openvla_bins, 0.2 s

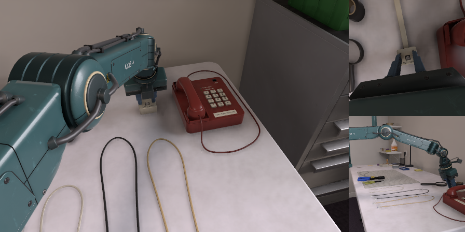R -85 -51 723, -7 43 90, 97 -18 16, 30. Camera 489, -3 -74 -67

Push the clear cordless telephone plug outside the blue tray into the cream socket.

126 116 109 128 128 128 70
